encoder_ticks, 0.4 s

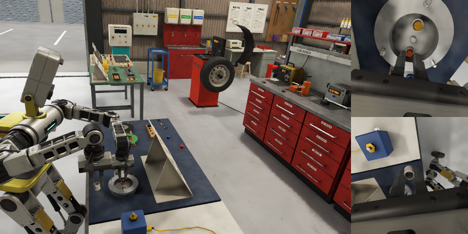R joints 122 57 -103 86 -74 105 -81, 454 -343 263, 0 0 -100, -94 -35 0, 20. L joints 80 4 -83 73 79 -93 -2, 471 -34 54, 0 0 -100, -94 -35 0, 18. Torso joints 397. Base. Camera 741 -1073 886, -2 91 -41, 100 5 6
3437,2698,873,3029,1209,3243,1125,20,2960,2098,1102,2880,2946,992,2027,18,397,0,0,2048

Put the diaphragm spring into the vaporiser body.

3437,2698,873,3029,1209,3243,1125,18,3001,2098,1136,2888,2974,943,2033,18,397,0,0,2048
